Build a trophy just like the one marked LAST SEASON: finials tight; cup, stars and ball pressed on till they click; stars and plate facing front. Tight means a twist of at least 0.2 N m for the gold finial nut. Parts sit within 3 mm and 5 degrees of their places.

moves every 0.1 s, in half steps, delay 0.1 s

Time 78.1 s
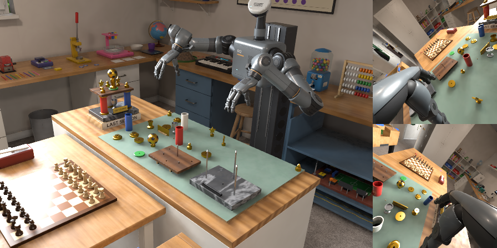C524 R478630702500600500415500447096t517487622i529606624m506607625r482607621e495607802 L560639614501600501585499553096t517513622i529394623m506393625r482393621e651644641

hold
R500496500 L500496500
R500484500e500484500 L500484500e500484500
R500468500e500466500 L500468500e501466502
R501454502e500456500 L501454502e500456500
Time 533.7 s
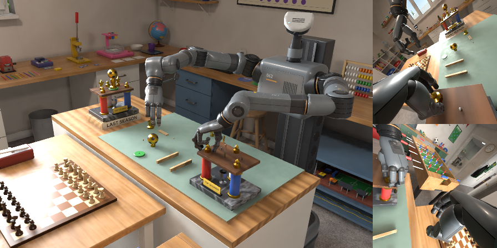C524 R473638566500600500497500400030t517524624i526570624m506570624r487540567e513596669 L522657547497600502594503467035t517479623i526427625m506428624r487460566e635606536

Rt500473501i503527501m500475469
Rt500469497i503527497m500482464
Rt501478496i502518496m500492471
Rm500498482
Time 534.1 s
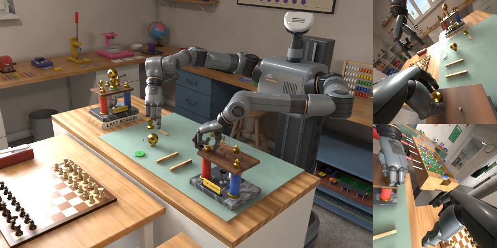C524 R473638566500600500497500400062t517494624i528600626m506545588r487540567e513596669 L522657547497600502594503467035t517479623i526428625m506428624r487460567e635606536

Rt500496499
Rm500499495
Rm500500498
R499502503t500503501i500498500 L501498502
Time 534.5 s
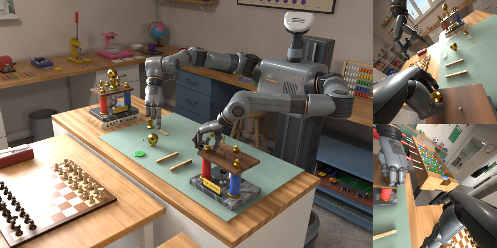C524 R473638566500600500497500400069t517487622i529602625m506544575r487540567e513596669 L522657547497600502594503467035t517479623i526428625m506428624r487460567e635606536

R497508507t500508502i499493500 L501490502
R490516514500502500500t500511502i499490500 L503476498
R482530527499504498500t500511501i499492499 L508456490500496500500
R473544539499504498500t500510497i500491493 L517442482500492500500
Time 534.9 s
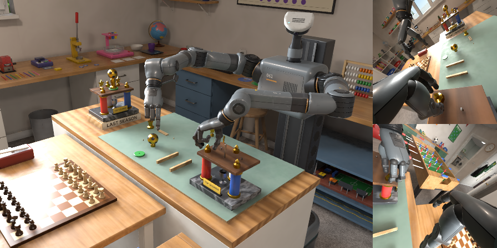C524 R471642569500600500496500400053t517498624i528591625m506544575r487540567e512598672 L523652546497600502595503468034t517479623i526428625m506428624r487460567e636604536

R468558550501504497500t500510492i500496496e491518537 L529438468499486498500e532468498
R463564556499506496500t500505494i500496493e492518539 L542444451499478498500e545466496
R462566559499506496500t500503497i500500499 L553460439499472498500e554470495
R462568559501506497500t500504501i500494498m500500499r500500499 L559476430499470498500
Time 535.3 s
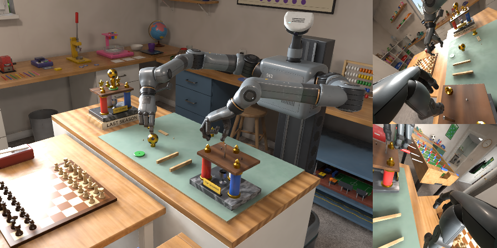C524 R463655581503600500492500400040t517507618i527585619m506544575r487540567e510603680 L532640536498600500599502484034t517479623i526428625m506428624r487460567e646597535

R461568557501506497500t500501498i500499499m500500501r500500501 L563488425502468499500
R461568557499508496500t500504499i500496499m500500499r500500499 L566496422502468499500
R463568556499508496500t500509499i499493499m500500497r500500497 L566498422499468498500
R461568557501506497500t499498499i500502499m500500501r500501500 L567498424501466497500
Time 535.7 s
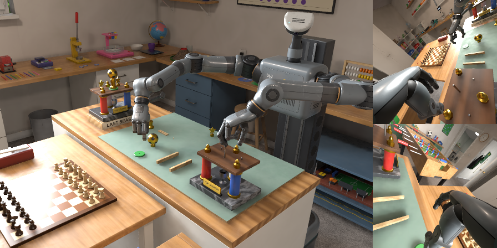C524 R456669592506600499487500401035t517511617i527581618m506544574r487540566e509608685 L544638521498600500600502505034t517479623i526428625m506428624r487460567e656596535

R465568552499506498500m500500502r500500502e499526510 L566500425501466497500e550490507
R471566543499504498500t500494499m500500502r500500502 L565498424499466498500e544486509
R481556532499504498500 L563498425499468498500
R489544519 L560498431501470497500
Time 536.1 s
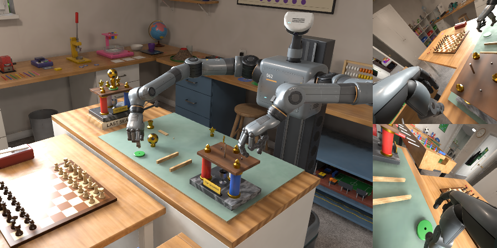C524 R448684603508600499483500401038t517509616i527584617m506544575r487540567e509614687 L559638504499600500595501531034t517479623i526428625m506428624r487460567e668594536

R494524509 L549498444502476499500
R497510502 L536498460500482500500
R500504500 L521500477499490498500
L508500490499496498500
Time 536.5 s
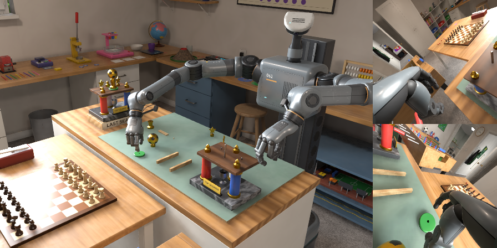C524 R447689604508600498483500402039t517509616i527584617m506544575r487540567e510618686 L569638492500600500588500547034t517479623i526428625m506428624r487460567e674594537

hold
hold
hold
R502506499
R501514497
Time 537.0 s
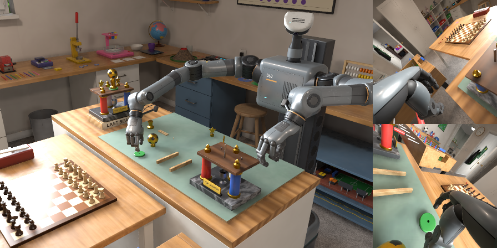C524 R447689604508600498482500402039t517509616i527584617m506544575r487540567e510618687 L569638492500600500588500547034t517479623i526428625m506428624r487460567e674594537

R498524494502500499500
R498530494
R499530496
R499522498
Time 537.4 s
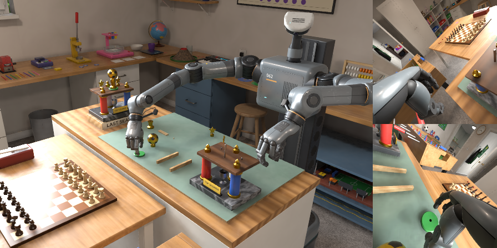C524 R447694603509600499482501402039t517509616i527584617m506544575r487540567e510621684 L569638492500600500588500547034t517479623i526428625m506428624r487460567e674594537

R500514500 L501500502
R500506500t500503496i500497496
R500508500t500505493i500495493
R500508500t500505493i500495493
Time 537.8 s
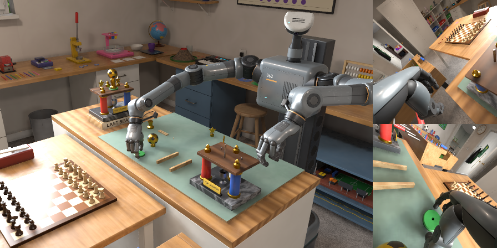C524 R447697603508600499482501402038t517509615i527583616m506544575r487540567e510623682 L569638492500600500588500547034t517479623i526428625m506428624r487460567e674594537

R500504500t500505495i500496496
R500502500t500505498i500495499
Rt500505500i500495500
Rt500501500i500499500
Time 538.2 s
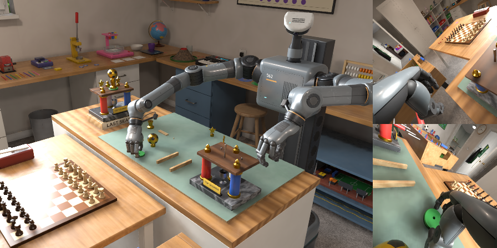C524 R447698603508600499482500402028t517515608i527577609m506544575r487540567e511624682 L569638492500600500588500547034t517479623i526428625m506428624r487460567e674594537

Rt501504500i500497499m500500498r500500498
Rt501504499m500500497r500500497
Rm500500497r500500497
R502500499m500500497r500500497
R502496499t500504499i500496498m500500497r500500497
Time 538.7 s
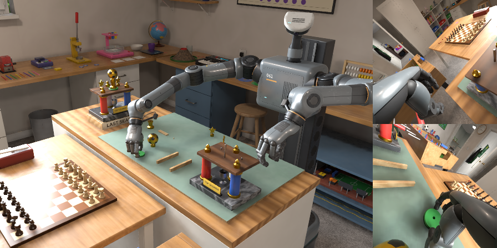C524 R447698603508600499482500402028t517516608i527577609m506544572r487540564e511623682 L569638492500600500588500547034t517479623i526428625m506428624r487460567e674594537

R502488499t500506499i499494498m500500497r500500497
R503478498
R513468491t501507498i500493498m500500497r500501497
R526460481e495470518
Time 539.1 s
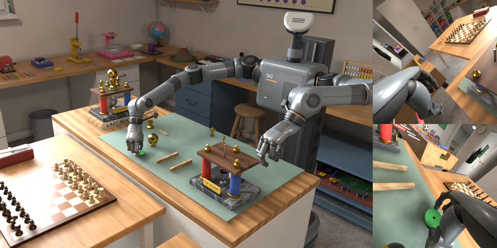C524 R448696602508600499482500402028t517516608i527577609m506544569r487540560e510622683 L569638492501600500588499547034t517479623i526428625m506428624r487460567e674594537

R544456468m500500497r500501498e495458518
R559452456e497458517
R569450449t501506499m500500497r500501498
R574450446
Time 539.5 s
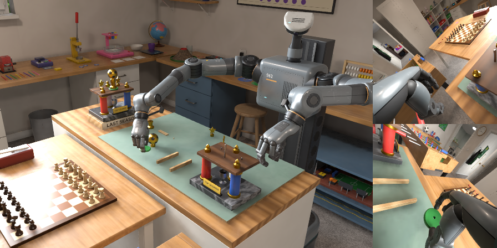C524 R459685594508600499482500402027t517517608i527577609m506544565r487542558e509612688 L569638492501600500588499547034t517479623i526428625m506428624r487460567e674594537

R574450446
R574452446
R575450443e502466484
R575450443
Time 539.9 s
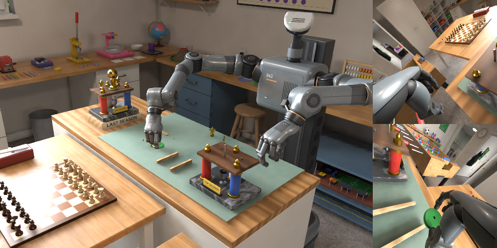C524 R473675584508600499482500402027t517517608i527577609m506544563r486542556e510607688 L569638492501600500588499547034t517479623i526428625m506428624r487460567e674594537

R576450445
R574452446
R573452444
R573450444e507474464
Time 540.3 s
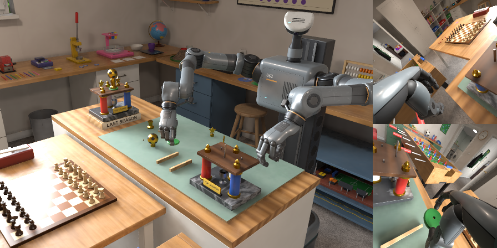C524 R490664571508600499482500402027t517517608i527577609m506544563r486542556e510601683 L569638492501600500588499547034t517479623i526428625m506428624r487460567e674594537

R576450445e508474458
R576452445e510476457
R576454445e512478453
R576458445e516478451
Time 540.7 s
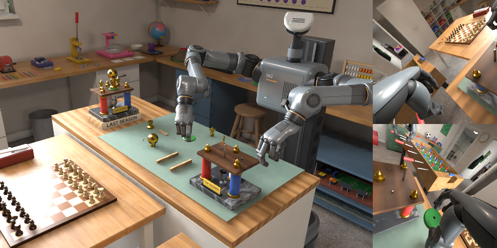C524 R506653559508600499483500402027t517517608i527577609m506544563r486542556e512596674 L569638492500600500588500547034t517479623i526428625m506428624r487460567e674594537

R578462441
R578466441
R578474444
R573482447
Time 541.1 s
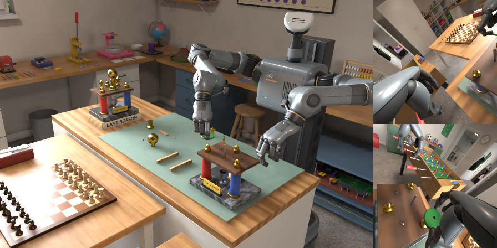C524 R524645546508600499483501402027t517517608i527577609m506544563r486542556e516592662 L569638492501600500588499547034t517479623i526428625m506428624r487460567e674594537

R558492457e524494453
R539498469e518496469
R521502484e511496483
R508504494e504498492
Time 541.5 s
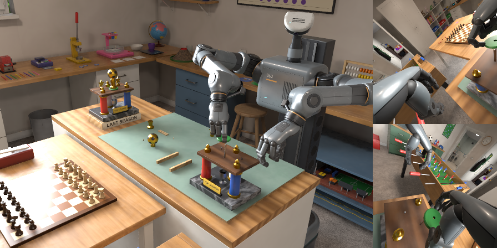C524 R537643536508600499483501402027t517517608i527577609m506544563r486542556e521590651 L569638492500600500588500547034t517479623i526428625m506428624r487460567e674594537

Re501502497
hold
hold
hold
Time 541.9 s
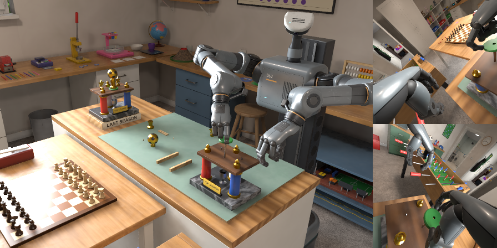C524 R538643535508600499483500402027t517517608i527577609m506544563r486542556e521591650 L569638492500600500588500547034t517479623i526428625m506428624r487460567e674594537

hold
R501504502498500501500
R501510502
R501516502499500503500
R500518500
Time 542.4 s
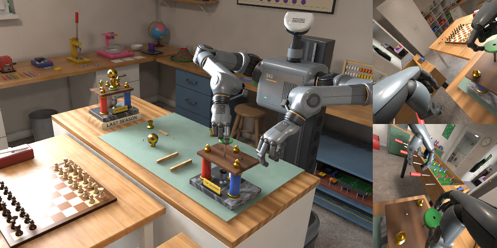C524 R538644536507600498483500402027t517517608i527577609m506544563r486542556e521591651 L569638492500600500588500547034t517479623i526428625m506428624r487460567e674594537

R500516500
R500514500
R501510502
hold
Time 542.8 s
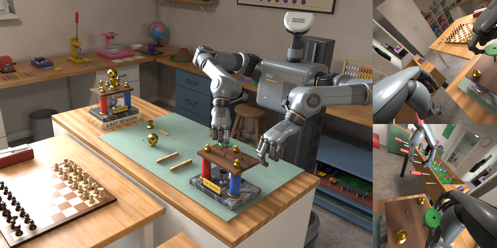C524 R538648536506600498483499402027t517517608i527577609m506544563r486542556e521593651 L569638492500600500588500547034t517479623i526428625m506428624r487460567e674594537

R498502501
hold
hold
hold
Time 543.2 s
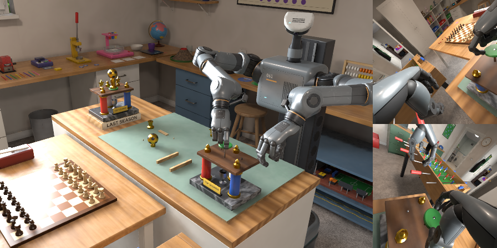C524 R538649536506600498483499402027t517517608i527577609m506544563r486542556e521593651 L569638492500600500588500547034t517479623i526428625m506428624r487460567e674594537

R500510500
R500522500
R501540502
R500548500
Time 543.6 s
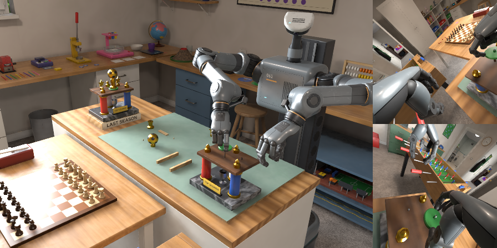C524 R538652536506600498483499402027t517517608i527577609m506544563r486542556e521594650 L569638492500600500588500547034t517479623i526428625m506428624r487460567e674594537

R500542500
R501530502e499510498
R501516502e501502497
R500506500
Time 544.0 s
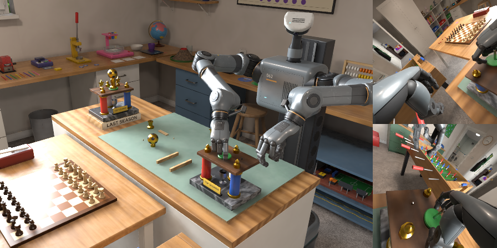C524 R538661536506600498483499402027t517517608i527577609m506544563r486542556e520598650 L569638492500600500588500547034t517479623i526428625m506428624r487460567e674594537

R500502500
Rt502505499i500494499m500501500
R500498500t501502500i500498500
R500494500t500499500i500501500m500499500
R500492500t499498500i500502500m500499500
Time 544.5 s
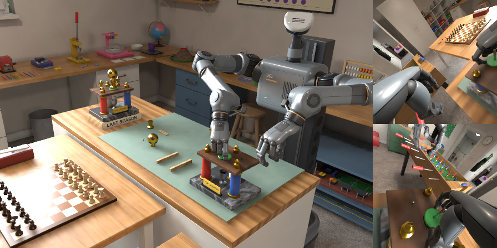C524 R538661536506600498483499402028t518517608i527577609m506545563r486542556e520598650 L569638492500600500588500547034t517479623i526428625m506428624r487460567e674594537

R501490502i500503502
R501492502t499493507i500506508m500500504r500499504
R500494500t500493508i500504507m500500506r500498506
Ri500504505m500501507r500498508
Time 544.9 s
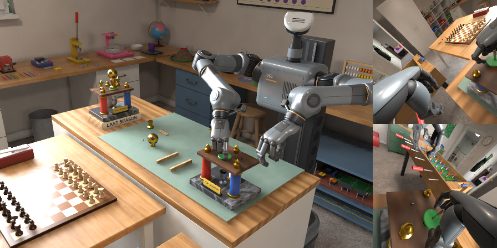C524 R538659536506600498483499402032t516513610i527581613m506544564r487542557e520597650 L569638492500600500588500547034t517479623i526428625m506428624r487460567e674594537

Rt501498503i500502502m500500506
Rm500500505r500500504
hold
R500498500m500500502 L499500503t499498500i500503500m500502500
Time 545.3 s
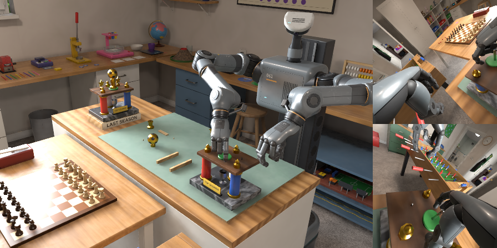C524 R538659536506600498483499402040t517508617i527585618m506544573r487540565e520597650 L569638492500600500588500547034t517479623i526428625m506428624r487460567e674594537

R500488500 L498500511500504500500t499495500i500505500m500505500
R498476501 L496502522500508500500
R494456506 L490504547500516500500t500496499i500503499m500502499
R489442512500498500500 L487506571500524500500t501487497i499508498m500506498r500500498
